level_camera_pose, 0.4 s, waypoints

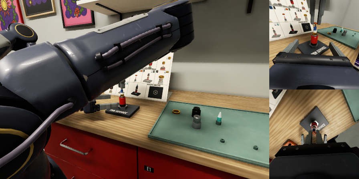R -64 158 606, 0 100 0, 48 0 -88, 13. L -114 224 584, 92 9 39, 39 0 -92, 110. Base. Camera 288, -1 29 96, 100 3 0
R484540401500600500548500412013 L471556396592509539539500408110 B500500500

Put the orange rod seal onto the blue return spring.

R484541401500600500548500412011
